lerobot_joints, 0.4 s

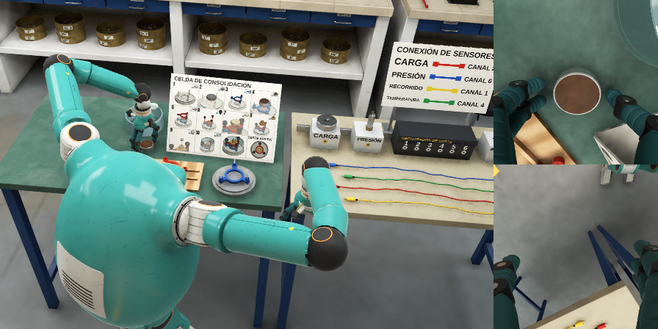R joints 65 111 -54 130 107 -81 -52, 297 -383 162, 0 0 -100, 0 100 0, 126, tips 0 -75 146, 12 74 147, -12 74 147. L joints 98 85 -112 106 -80 59 35, 408 384 22, -2 0 -100, 100 0 -2, 69, tips 0 44 145, 12 -42 147, -12 -43 146. Torso joints 484. Base. Camera -615 -771 1260, 62 42 -66, 58 -81 4
{"right_j1.pos": 65.0, "right_j2.pos": 111.1, "right_j3.pos": -54.0, "right_j4.pos": 130.0, "right_j5.pos": 107.5, "right_j6.pos": -80.9, "right_j7.pos": -51.9, "right_grip.pos": 100, "right_thumb_x.pos": 0.0, "right_thumb_y.pos": -74.9, "right_thumb_z.pos": 145.6, "right_index_x.pos": 11.5, "right_index_y.pos": 73.7, "right_index_z.pos": 146.7, "right_middle_x.pos": -11.5, "right_middle_y.pos": 73.7, "right_middle_z.pos": 146.7, "left_j1.pos": 97.8, "left_j2.pos": 84.6, "left_j3.pos": -112.4, "left_j4.pos": 105.9, "left_j5.pos": -80.4, "left_j6.pos": 58.9, "left_j7.pos": 35.0, "left_grip.pos": 55, "left_thumb_x.pos": 0.0, "left_thumb_y.pos": 43.6, "left_thumb_z.pos": 145.4, "left_index_x.pos": 11.5, "left_index_y.pos": -42.5, "left_index_z.pos": 146.6, "left_middle_x.pos": -11.5, "left_middle_y.pos": -42.6, "left_middle_z.pos": 146.5, "t1.pos": 483.7, "forward.pos": 0.0, "left.pos": 0.0, "turn_left.pos": 0.0}

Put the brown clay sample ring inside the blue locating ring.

{"right_j1.pos": 65.0, "right_j2.pos": 111.1, "right_j3.pos": -54.0, "right_j4.pos": 130.1, "right_j5.pos": 107.5, "right_j6.pos": -80.9, "right_j7.pos": -51.9, "right_grip.pos": 100, "right_thumb_x.pos": 0.0, "right_thumb_y.pos": -74.9, "right_thumb_z.pos": 145.6, "right_index_x.pos": 11.5, "right_index_y.pos": 73.6, "right_index_z.pos": 146.8, "right_middle_x.pos": -11.5, "right_middle_y.pos": 73.6, "right_middle_z.pos": 146.8, "left_j1.pos": 97.7, "left_j2.pos": 84.6, "left_j3.pos": -112.5, "left_j4.pos": 105.9, "left_j5.pos": -80.5, "left_j6.pos": 58.8, "left_j7.pos": 35.0, "left_grip.pos": 46, "left_thumb_x.pos": 0.0, "left_thumb_y.pos": 36.9, "left_thumb_z.pos": 145.4, "left_index_x.pos": 11.5, "left_index_y.pos": -35.8, "left_index_z.pos": 146.7, "left_middle_x.pos": -11.5, "left_middle_y.pos": -35.9, "left_middle_z.pos": 146.5, "t1.pos": 483.7, "forward.pos": 0.1, "left.pos": 0.0, "turn_left.pos": 0.0}
